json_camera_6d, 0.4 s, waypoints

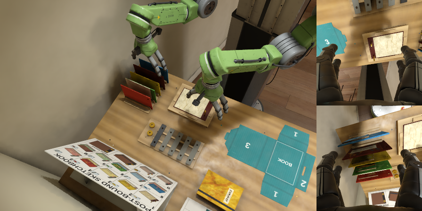R -39 -186 1044, 9 45 89, 75 56 -36, 126, tips 18 -74 147, 18 74 147, -18 74 147, -18 -74 147. L 187 -10 930, 9 45 89, -75 -56 36, 126, tips 18 74 147, 18 -74 147, -18 -74 147, -18 74 147. Base. Camera 1014, -9 -45 -89
{"right": {"position": [-0.039, -0.186, 1.044], "rotation": [0.659, -0.697, 0.282, 0.746, 0.559, -0.362], "gripper": 0.126, "thumb": [0.018, -0.074, 0.147], "index": [0.018, 0.074, 0.147], "middle": [-0.018, 0.074, 0.147], "ring": [-0.018, -0.074, 0.147]}, "left": {"position": [0.187, -0.010, 0.930], "rotation": [-0.659, 0.697, -0.282, -0.746, -0.559, 0.362], "gripper": 0.126, "thumb": [0.018, 0.074, 0.147], "index": [0.018, -0.074, 0.147], "middle": [-0.018, -0.074, 0.147], "ring": [-0.018, 0.074, 0.147]}, "base": [0.000, 0.000, 0.000]}

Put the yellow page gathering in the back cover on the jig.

{"right": {"position": [-0.046, -0.183, 1.046], "rotation": [0.760, -0.610, 0.224, 0.643, 0.653, -0.400], "gripper": 0.101, "thumb": [0.018, -0.058, 0.146], "index": [0.018, 0.057, 0.146], "middle": [-0.018, 0.057, 0.146], "ring": [-0.018, -0.057, 0.146]}, "left": {"position": [0.187, -0.010, 0.930], "rotation": [-0.659, 0.697, -0.283, -0.746, -0.559, 0.362], "gripper": 0.126, "thumb": [0.018, 0.074, 0.147], "index": [0.018, -0.074, 0.147], "middle": [-0.018, -0.074, 0.147], "ring": [-0.018, 0.074, 0.147]}, "base": [0.000, 0.000, 0.000]}
